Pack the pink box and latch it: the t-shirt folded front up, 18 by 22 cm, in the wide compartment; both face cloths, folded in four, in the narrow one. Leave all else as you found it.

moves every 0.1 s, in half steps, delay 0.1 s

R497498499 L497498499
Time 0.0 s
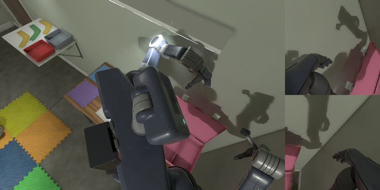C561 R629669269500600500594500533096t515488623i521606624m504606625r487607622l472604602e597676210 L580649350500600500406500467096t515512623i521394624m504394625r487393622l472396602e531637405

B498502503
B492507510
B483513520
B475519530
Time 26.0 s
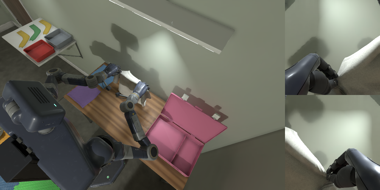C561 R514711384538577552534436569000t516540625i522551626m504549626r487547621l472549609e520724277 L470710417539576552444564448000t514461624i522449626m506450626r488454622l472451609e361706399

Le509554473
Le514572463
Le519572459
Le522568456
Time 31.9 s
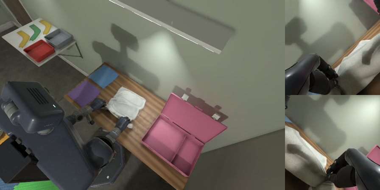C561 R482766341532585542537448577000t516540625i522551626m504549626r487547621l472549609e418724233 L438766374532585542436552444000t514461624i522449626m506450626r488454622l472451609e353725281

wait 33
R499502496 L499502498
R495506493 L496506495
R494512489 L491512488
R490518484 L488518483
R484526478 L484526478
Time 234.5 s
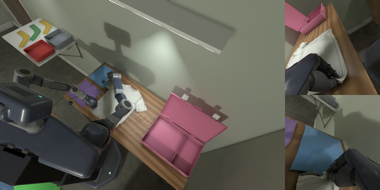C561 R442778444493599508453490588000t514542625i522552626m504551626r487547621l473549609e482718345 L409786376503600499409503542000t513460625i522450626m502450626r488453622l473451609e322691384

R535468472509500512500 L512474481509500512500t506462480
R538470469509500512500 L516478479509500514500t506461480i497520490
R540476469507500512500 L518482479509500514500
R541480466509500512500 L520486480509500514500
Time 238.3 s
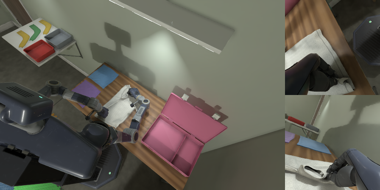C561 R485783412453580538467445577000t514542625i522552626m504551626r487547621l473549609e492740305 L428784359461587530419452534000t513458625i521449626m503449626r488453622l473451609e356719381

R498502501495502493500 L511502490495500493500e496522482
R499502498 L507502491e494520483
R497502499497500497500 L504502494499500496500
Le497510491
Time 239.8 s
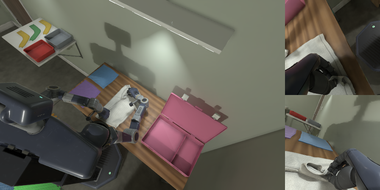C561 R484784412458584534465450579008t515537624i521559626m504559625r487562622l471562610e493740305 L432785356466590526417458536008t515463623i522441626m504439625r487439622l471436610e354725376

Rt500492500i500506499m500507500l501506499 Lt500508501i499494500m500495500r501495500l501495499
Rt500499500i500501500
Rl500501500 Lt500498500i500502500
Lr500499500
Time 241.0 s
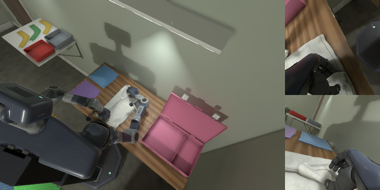C561 R485784411459585533464451580028t515525624i521568625m504569625r488568621l472571609e493740305 L432785356467591525416459536028t515475625i521432626m504431625r488431622l472429609e354725376

R518474479490500484500 L517478488491500486500
R521460469485502482500 L508464497491496482500
R521450463482504479500 L500454511489490481500
R516448456481506477500 L495450521487488477500
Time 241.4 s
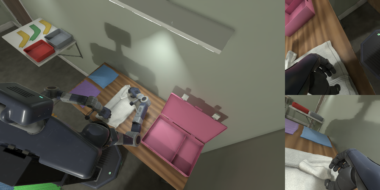C561 R490778406470592526460463584028t515525624i521568625m504569625r488568621l472571609e496739300 L435779354476595519412471537028t515475625i521432626m504431625r488431622l472429609e352726375

R511450447481506477500e524488466 L495450527487488477500
R508458440485504482500 L496458536489486481500
R508468435489502487500 L500468540493482486500
R504478430490500491500 L503476544493482488500
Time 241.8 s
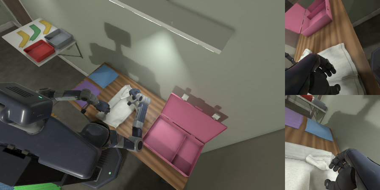C561 R493768394485598515459480589028t515525624i521568625m504569625r488568621l472571609e500738291 L435769361490599508405488529028t515475625i521432626m504431625r488431622l472429609e341727373

R499482426491498493500 L506478545496482489500
R494484424493498492500e479512454 L507480549497482491500
R490488425493498492500 L508484550494484489500
R483490425493498492500 L511488553494484489500
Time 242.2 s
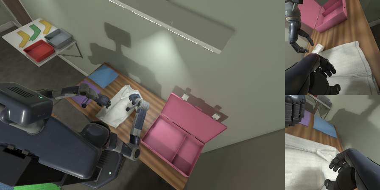C561 R494764377492599510458488590028t515525624i521568625m504569625r488568621l472571609e495741281 L438765371498600503401497516028t515475625i521432626m504431625r488431622l472429609e338727371

R477492425494498494500 L517490551496482489500
R466496429494498496500e443518465 L524494549497480491500
R460500436494496496500 L529498545498482494500
R467502455495494498500 L525498533501486496500
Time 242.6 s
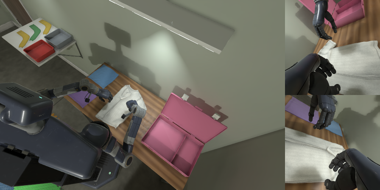C561 R488763362497600506457493590028t515525624i521568625m504569625r488568621l472571609e484745272 L442763383505600500400505502028t515475625i521432626m504431625r488431622l472429609e338728371

R477500472497494499500e461512497 L516498520501490497500
R483500483501494497500e418526538 L512500515502494499500
R482502481500496500500e366532583 L512500515502494499500
R479504478 L512498515499494498500
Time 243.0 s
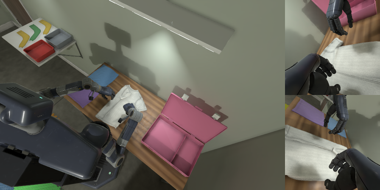C561 R484763356499600506454495589028t515525624i521568625m504569625r488568621l472571609e469749273 L447763388506600500400506495028t515475625i521432626m504431625r488431622l472429609e342727373

R477504477498496501500 L514498514499494498500
R466506465498492501500e400486560 L523500523500490500500
R452510451498492501500e395476540 L538500535502484499500
R444516446498492501500e403470514 L547500540502482499500e550506503
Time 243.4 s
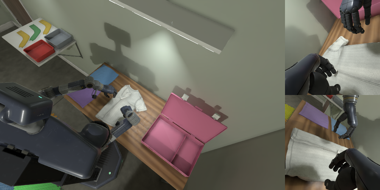C561 R478764350498600505452495587028t515525624i521568625m504569625r488568621l472571609e441750291 L451763393506600500401506489028t515475625i521432626m504431625r488431622l472429609e346726375

R445518450498490501500e420470491 L546500539501484497500e558516490
R451516458497492499500 L541504530501486497500
R458514466497494499500 L534504524502488499500
R468510477498494501500 L523502517502492499500e528500501
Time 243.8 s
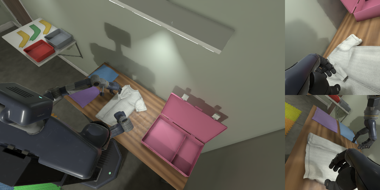C561 R467768340498600504447496585028t515525624i521568625m504569625r488568621l472571609e421743292 L461764401507600501403507477028t515475625i521432626m504431625r488431622l472429609e357727375

R481508488 L514500510500496500500
R491504493 L505502502500498500500
hold
hold
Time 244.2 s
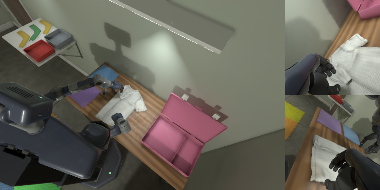C561 R464769338498600503445496584028t515525624i521568625m504569625r488568621l472571609e415739291 L464764403507600502404507474028t515475625i521432626m504431625r488431622l472429609e361726375

L499498498
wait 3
R499500498 L500498500
hold
L499498498
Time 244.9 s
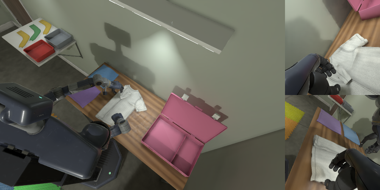C561 R464769338498600503445496584028t515525624i521568625m504569625r488568621l472571609e415739291 L464764404507600502404507474028t515475625i521432626m504431625r488431622l472429609e361726375

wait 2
R500500500
R498500501 B500500498
R496500501500498500500 B500500496
R492500503500496500500 B501499493
R491500503500496500500 B501499491
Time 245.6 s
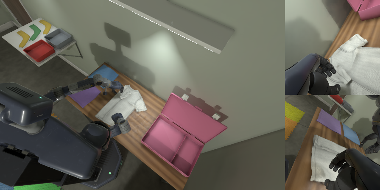C561 R464769338498600503445496584028t515525624i521568625m504569625r488568621l472571609e415739291 L464764403507600502403507475028t515475625i521432626m504431625r488431622l472429609e361726375

R489498506500496500500 B501499489
R486498509500494500500 B501499487
R484500510500494500500 B502499485
R484500510500494500500 B502499483
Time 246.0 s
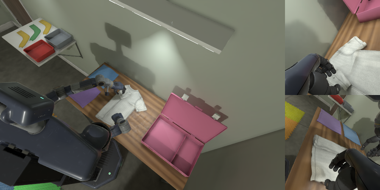C561 R464769338498600503445496584028t515525624i521568625m504569625r488568621l472571609e416739289 L468764402507600501403507477028t515475625i521432626m504431625r488431622l472429609e365726377

R481500511500492500500 B502499481
R479500512500492500500 B502499480
R479498512500492500500 B502499479
R479498514500492500500e497498499 L499498498 B502498478
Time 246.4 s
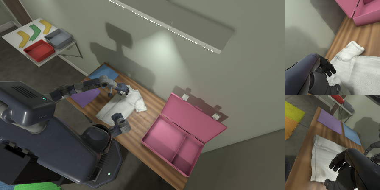C561 R464769338498600502445497584028t515525624i521568625m504569625r488568621l472571609e417739287 L476764398507600501402507483028t515475625i521432626m504431625r488431622l472429609e371726380

R479500514502492499500 B502498477
R478500515502490499500 B503498477
R478500515500490500500 B503499477
R478498515500492500500 B502499477
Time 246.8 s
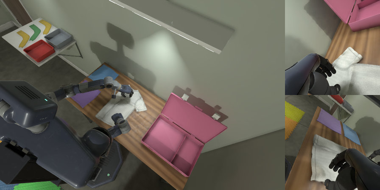C561 R464769338498600503445497583028t515525624i521568625m504569625r488568621l472571609e417739286 L485764393507600501401507490028t515475625i521432626m504431625r488431622l472429609e379726382

R478498515500492500500 B502499477
R477498513500490500500 B502498478
R481500513500490500500 B502498479
R481500513501492502500 B502498480
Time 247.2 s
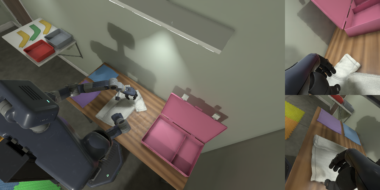C561 R464769338498600502445497584028t515525624i521568625m504569625r488568621l472571609e418739283 L493764388507600500400507497028t515475625i521432626m504431625r488431622l472429609e387726384

R481500511503494501500e496498501 B502499481
R483498511502494499500 B502499483
R484498510500494500500 B502499485
R486500507500494500500 B501499486
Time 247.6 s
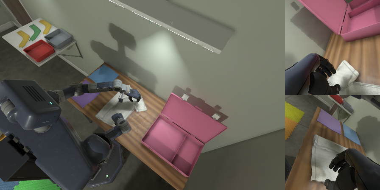C561 R464769338498600503445496584028t515525624i521568625m504569625r488568621l472571609e419739282 L500764383507600500400507503028t515475625i521432626m504431625r488431622l472429609e393726385

R489500506500496500500 B501499488
R491498505500496500500 B501500491
R494500502 B501500494
R494500502 B501500496
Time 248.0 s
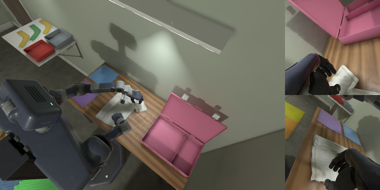C561 R464769337498600503445497584028t515525624i521568625m504569625r488568621l472571609e420740281 L504764380507600500400507507028t515475625i521432626m504431625r488431622l472429609e398726386

hold
hold
hold
R499500498 L503500497
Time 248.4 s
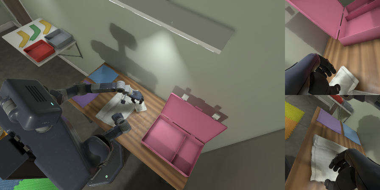C561 R464769338498600502446497584028t515525624i521568625m504569625r488568621l472571609e420740281 L505764379507600499401507507028t515475625i521432626m504431625r488431622l472429609e398726386

R499504498 L508504497
R499508496500498500500 L518508496
R496512495500496500500 L525512493
R497518492500494500500 L531518493501502502500
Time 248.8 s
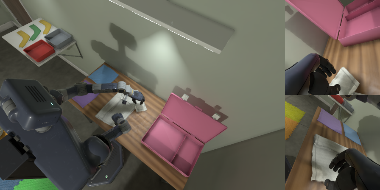C561 R464771338498600503445497583028t515525624i521568625m504569625r488568621l472571609e420740281 L508766379507600499401507508028t515475625i521432626m504431625r488431622l472429609e400726386

R495522493500494500500 L536526493
R498526494499494498500 L538532493
R496530495499494498500 L534538494501502502500
R496534495500494500500 L528540496
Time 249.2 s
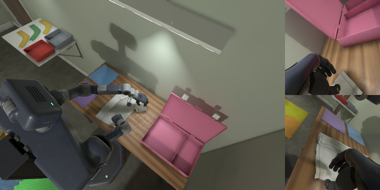C561 R464775337498600502441497581028t515525624i521568625m504569625r488568621l472571609e419740280 L515771378506600499401506508028t515475625i521432626m504431625r488431622l472429609e408724384

R497534497500494500500e500500500 L524542496500502500500
R499534496500494500500 L519544495500502500500
R497534497 L514544497503502501500
R497530497 L508540499503502501500
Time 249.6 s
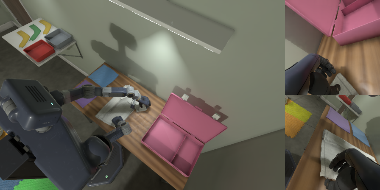C561 R463784336498600502438497578028t515525624i521568625m504569625r488568621l472571609e419740279 L521782377504600499401504511028t515475625i521432626m504431625r488431622l472429609e415723379

R497524497 L506530498
R499516498499498498500 L501520497500500500500
R500510500 L499512498
hold
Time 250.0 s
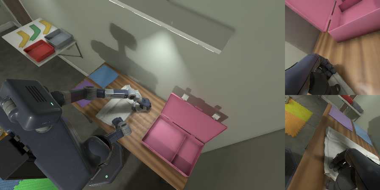C561 R463789336498600502437498577028t515525624i521568625m504568625r488568621l472571609e419740278 L522788377503600500401503511028t515474624i521432626m504431625r488431622l472429609e419722376

hold
R500502500500500500500
Rt500504500i500497500m500498501r500497500l500496500 Lt500496500i500505500m500504500r500505500l500505500
Rt500505500i500496500m500497501r500496500l500495500 Lt500495500i500506500m500505500
Ri500496500m500497501r500496500l500495500 Lt500495500i500506500m500505500r500505500l500505500
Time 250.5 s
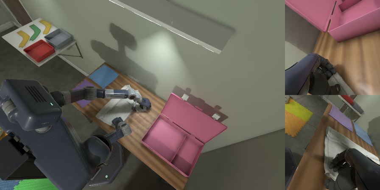C561 R463789336498600502437497577025t515527624i521567625m504567625r488567621l472569609e419740278 L522788377503600500401503511025t515474625i521434626m504433625r488433622l472431609e419722376

Rt500504500i500496500m500496500r500496500l500495500 Lt500495500i500506500m500505500r500506500l501506500
Rt500504500i500496500m500496500r500496500l500495500 Lt500495500i500506500m500505500r500505500l500506500
Rt500504500i500496500m500496500r500496500l500495500 Lt500495500i500506500m500505500r500506500l500506500
Rt499504500i500495500m500497501r500496500l501495500 Lt500495500i500507500m500505500r500506500l500506500
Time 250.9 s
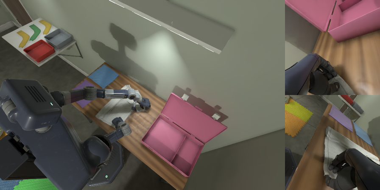C561 R463789336498600502437497577015t516532624i521562625m504562625r488562621l472563609e419740278 L522788377503600500401503511013t515468625i521442626m504440625r488440622l472438610e419722376

Rt499504500i500495500m500496501r500496500l501495500 Lt500494500i500507500m500505500r500506500l500506500
Rt500505500i500495500m500496501r500496500l500495500 Lt500494500i500507499m500505500r500506500l500506500
Rt500505500i500494500m500496500r500496500l500495500 Lt500494500i500507498m500505500r500506500l500506500
Rt500505500i500494500m500495500r500496500l500495500 Lt500493499m500505500r500506500l501506500
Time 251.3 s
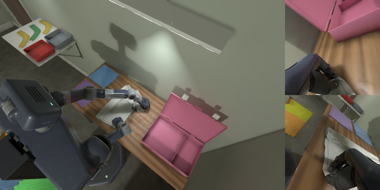C561 R463789336498600502437497577005t515537625i521557626m504557625r488557621l472556609e419740278 L522788377503600500401503511002t515464625i521448626m504445625r488447622l472446610e419722376

Rt500505500i500494500m500495500r500496500l500495500 Lt500497499m500505500r500505499
Rt500507500i500493499m500495500r500496500l500495500 Li500503499m500506500
Rt500508499i500492498m500495500r500496500 Lt501492498m500501499
Rt500507499m500495500r500495500 Lt501487496i500506498m500501498
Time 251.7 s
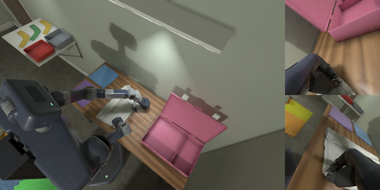C561 R463788336498600502437497577000t515538626i521554627m504553626r488552621l472550609e420740278 L522788377503600500401503511000t515464625i521449626m504451626r488453621l473451610e419722376

Rt500506498i500495498m500499499r500495500 Lt501484495i499507497
Rt501512496i499493497m500498498
Rt501516495i499491497m500497498
Rt501517495i499491497 Lm501502499
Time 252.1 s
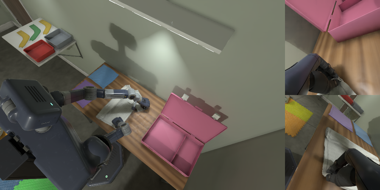C561 R463788336499600502437497577000t515538626i522551626m504552625r488547621l472549609e420740278 L522788377503600500401503511000t515462625i521447626m503449625r488453621l473451610e419722376

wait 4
R501502496t502525491i498487495m501494498 L499500498t502478492i499513495m500505498
R501500496t504536483i497481491m501491495 L499498498t504467485i498519492m500508496
R498494494t505540480i496478490m501490495 L501490497t505463481i498522490m501509495
R497490492t505540480e494496506 L505484496m501509495
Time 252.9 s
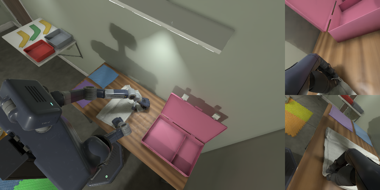C561 R463788336499600502437498577000t514540626i523551626m504552626r488547621l472549609e419740278 L522788377503600500401503511000t515460625i522447626m504449625r488453621l473451610e419722376

R497488486i497477489 L511478496499500498500t505464481
R498488482m500490495 L513476495500502494500
R497490480e489490504 L513482495499500492500
R496494482 L513488495500500494500
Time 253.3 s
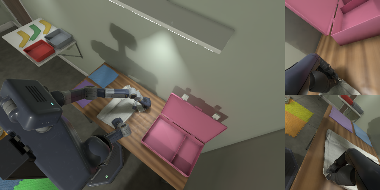C561 R463786333498600502437498577000t514541625i522552626m504552625r488547621l472549609e417739278 L525784376505600500401505512000t514459625i521447626m504449625r488453621l473451610e420721376

R497498486e488490515 L509494497501500496500i498523489
R499498492 L506496498499500496500
R499498496 L502498499499500498500
hold
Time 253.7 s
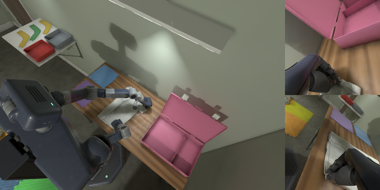C561 R463785331498600502437497577000t514542625i521552626m503551625r488547621l472549609e415737280 L527783376509600499401509512000t514459625i521447626m504449625r488453621l473451610e421721375

hold
hold
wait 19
Re498498507
Re490488525
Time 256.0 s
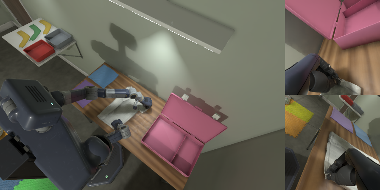C561 R462785330498600502437498577000t514542625i521552626m503551625r488547621l472549609e415737280 L527783376509600499401509512000t515459625i521447626m504449625r488453621l473451610e421721375

Re484476549
Re482468562
Re484464567
Re489462568
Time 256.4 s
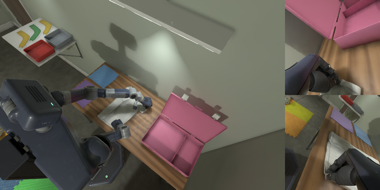C561 R462785330498600502437498577000t514542625i521552626m503551625r488547621l472549609e412732289 L527783376509600499401509512000t515459625i521447626m504449625r488453621l473451610e421721375

Re495460568
Re499456568
Re504454569
Re509454565
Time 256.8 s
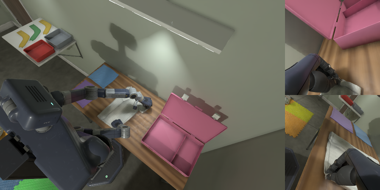C561 R462785330498600502437497577000t514542625i521552626m503551625r488547621l472549609e410723304 L527783376509600499401509512000t515459625i521447626m504449625r488453621l473451610e421721375

L497496499
R497496499 L496492501499500498500
R497494499e497506492 L492484503497500497500
R496490499e495508487 L488476507497500497500
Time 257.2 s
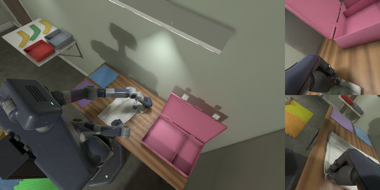C561 R462785331499600502437498577000t514542625i521552626m503551625r488547621l472549609e411717312 L527782376509600499401509512000t515459625i521447626m504449625r488453621l473451610e420721376

R492488503499500496500e486502479 L482470515496500495500
R488484507495500493500e478494474 L478464521493500492500
R484482510492500490500e472490470 L470464524490500489500
R483484511491500488500e469488467 L465468526489500487500
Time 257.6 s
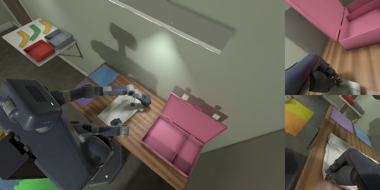C561 R461782331501600500437500577000t514542625i521552626m503551625r488547621l472549609e407717308 L524776379513599495402514511000t515459625i521447626m504449625r488453621l473451610e415723380

R481486511491500488500e470488464 L462474529491500486500
R479488512491500488500e472488463 L460478530491500486500
R478490515491502488500e476490464 L458482530488500485500
R478492516492502490500 L456484531488500485500
